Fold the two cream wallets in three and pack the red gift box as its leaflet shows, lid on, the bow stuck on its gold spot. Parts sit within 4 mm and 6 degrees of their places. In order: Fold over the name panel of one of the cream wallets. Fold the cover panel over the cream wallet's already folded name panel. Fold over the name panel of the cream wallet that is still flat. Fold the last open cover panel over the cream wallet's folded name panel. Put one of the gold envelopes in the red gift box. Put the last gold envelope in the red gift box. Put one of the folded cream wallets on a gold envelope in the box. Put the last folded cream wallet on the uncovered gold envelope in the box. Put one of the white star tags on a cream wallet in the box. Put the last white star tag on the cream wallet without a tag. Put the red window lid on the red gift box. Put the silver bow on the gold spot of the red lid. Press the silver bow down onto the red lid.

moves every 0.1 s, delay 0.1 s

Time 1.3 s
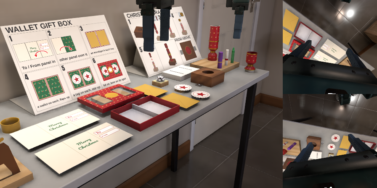C522 R581544488501600500467500406110e653485507 L511535412500600500467500406110e525493339

hold
B502502497
B506506490
B512513481
B518519472
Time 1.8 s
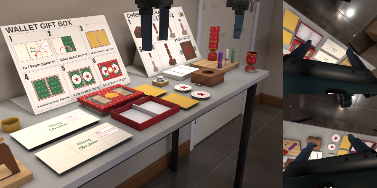C522 R582544488501600500465500406110e654485506 L510535413499600500465500406110e523493340

B523524464
B527527458
B530531453
B532533449
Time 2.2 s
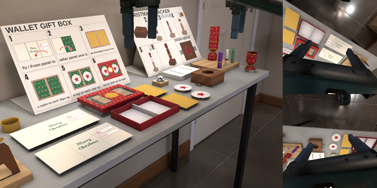C522 R581544487501600500454500411110e655485497 L501535420500600500455500411110e507493345

B533533449
B533532450
B531530452
B527527456
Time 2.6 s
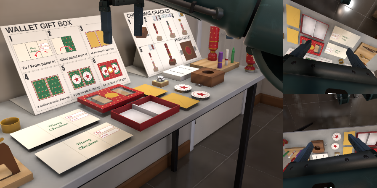C522 R579544485501600500441500419110e654485484 L490535432500600500441500419110e485493356

B523524462
B518519471
B513514479
B508508488
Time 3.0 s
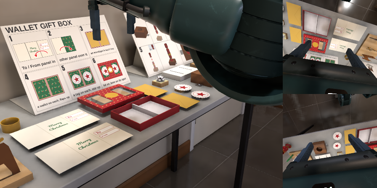C522 R578544484501600500433500426110e653485474 L484535440500600500433500426110e470493367

hold
hold
hold
hold
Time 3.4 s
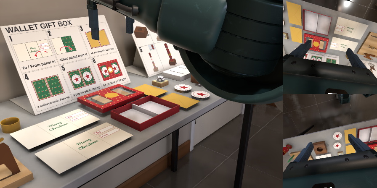C522 R578544484501600500432500427110e652485472 L483535442500600500432500427110e467493369

hold
hold
R501501500500502501500
R502503501499505502500
R503505502498508503500
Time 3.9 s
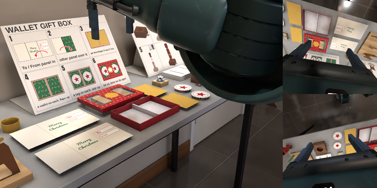C522 R579544484500600500431499428110e653487472 L483535441500600500432500427110e467493369

R502507502497512505500e510518499
R501510500496514506500e512523499
R498513498494515507500e512530500
R494515496493516508500e508538502
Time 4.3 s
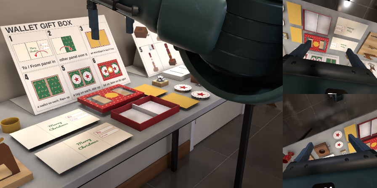C522 R579548484491599495419490442110e658498472 L483535441500600500432500427110e467493369

R488516493492517508500e504542504
R481517489490516507500e498544506
R474516485489514507500e491543509
R469514481489512507500e482541510
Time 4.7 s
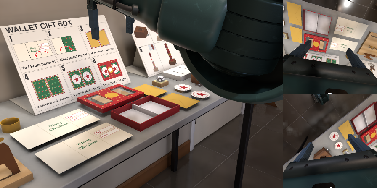C522 R573555480478596485410474466110e657516475 L483535442500600500432500427110e467493369

R463509477490509506500e476541512
R461506474491506505500e469535513
R460503472492504504500e465528513
R461500470493503503500e463522513
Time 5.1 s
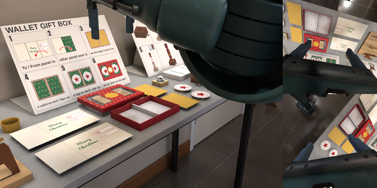C522 R558559471468592476409463481110e648529479 L483535442500600500432500427110e467493369

R465497471495502502500e464514512
R470496472497500501500e465510510
R475495475e468506508
R480496479499500500500e473503506
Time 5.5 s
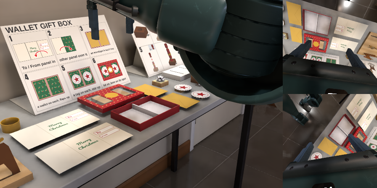C522 R542558457465589470409460486110e628537485 L483535442500600500432500427110e467493369

R485496484499500500500e481501505
R491497489e488500503
R496499495
R499500498
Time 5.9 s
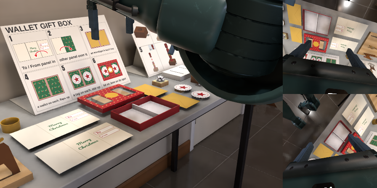C522 R536557451466589469409460486110e622537486 L483535441500600500432500427110e467493369

hold
hold
R497501499500501501500 L499502499501498499500
R492504496501504501496 L498504497502495498497
R485508490502509501500 L496508494503491497500
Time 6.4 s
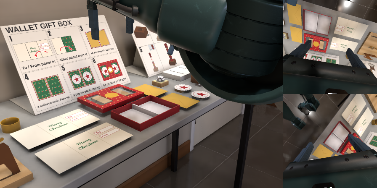C522 R535557450464588470410459487109e620538486 L483535441501600501434501425109e466494368

R480510486504513501496 L495512491505488496500
R476513484505515501500 L494514490507485495500
R473514483505516502496 L493515489507484495496
R472514482504517503500 L492515489507484494500
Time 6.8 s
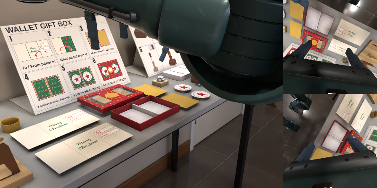C522 R526562444458589483409458503098e608543485 L481541437506599510450512414103e460499358

R473513482504518503496 L492515489507484494500
R474513482505518502500 L492515489507483494500
R474514483505517502496 L492515489507483494495
R474514483505517502500 L492514489507484495500
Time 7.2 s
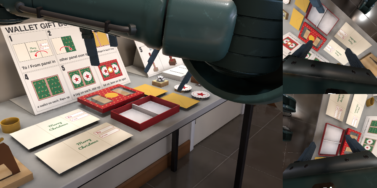C522 R514568436453588501414454524090e590549480 L477547433510597523475525407099e455505346

R474514482505518502496e458505481 L492515489507484495500
R474513482505518502500e457494483 L492515489506484494500
R474513482505517502497e458488484 L491515489507483494495
R475514483504517502500e458485481 L491515489507483494500
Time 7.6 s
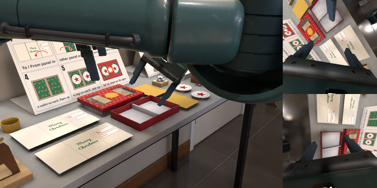C522 R503573429453586518423449540086e576549474 L474553428511593534497535406098e454509336

R475515482504517502497e459484478 L491514489507484494500
R479520485504515502500e466486478 L491514489507484494500
R484524488503511502500e475488482 L491515489507483495496
R491522493501506501500e485490490 L491515489507483495500
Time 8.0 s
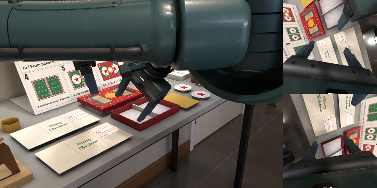C522 R493581422457583536437444553080e559543464 L470559424509588547524544413093e454514324

R497515498500502500500e493491497 L491514489507484494497
R500508500e498494501 L491514489507484494500
L491515488507484494500
L490515488507484495500
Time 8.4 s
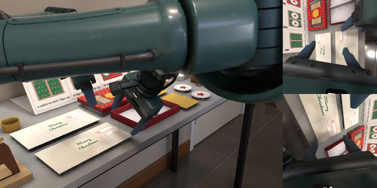C522 R490588420458582539440443556080e554539462 L466566419503582557549549428086e456518313

L490514489506483495496
L490514489506483494500
L490515488507484494500
L492520489506486495500
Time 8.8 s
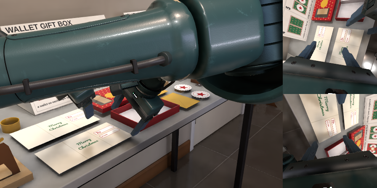C522 R490588420458582539440443556080e554539462 L461572414494576565569550448082e459521304

L493525492505488496500
R500501500 L495523495503493498500
L498518498501497499503
L500509500
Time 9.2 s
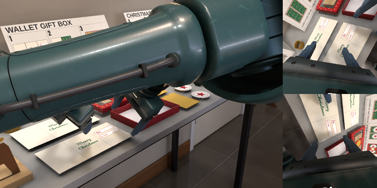C522 R490588420458582539440443556080e554539462 L458583410486571569579549465083e461526299

L501503500500500500495
hold
hold
L500500500500500500505
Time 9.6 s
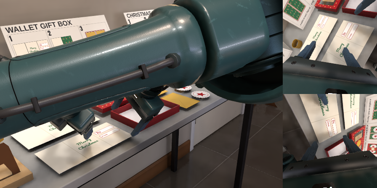C522 R490588420458582539440443556080e554539462 L458584410486571569580549465085e461526299

hold
hold
hold
hold
R498505501501500500500e498498499 L499507501500500501500
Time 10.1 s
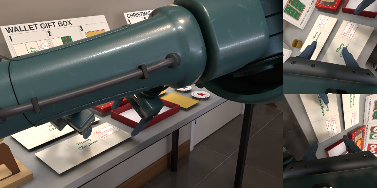C522 R490588420458582539440443556080e554539462 L458584410486571569580549465080e461526299

R496510503e497496499 L499514501e499503504
R495511503e498496500 L499514501
R497510503e498496500 L499510500
R497506503e499497500 L501506500
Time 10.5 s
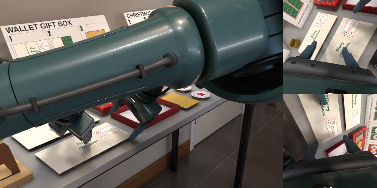C522 R489592421458582540440442556080e553538462 L458589410486571569579550465080e461528301

R497503503
R498500502 L500502500500500500500
R499498501
R499494500
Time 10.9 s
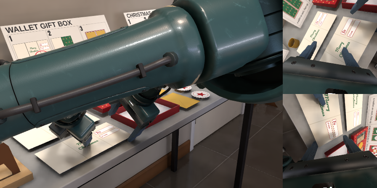C522 R488593422458582540440442556080e553537462 L458590410486570570579550465080e461528301

R499491500
R499488500498500502500
R498487499496500505500
R497487499493500507500
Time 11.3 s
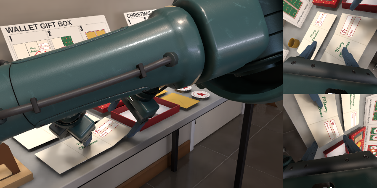C522 R488589422457582539441442556080e553536463 L458590410486570570579550465080e461528301

R495488499490500510500
R491489498488500512500
R488489497487499512500
R483492496487499512500
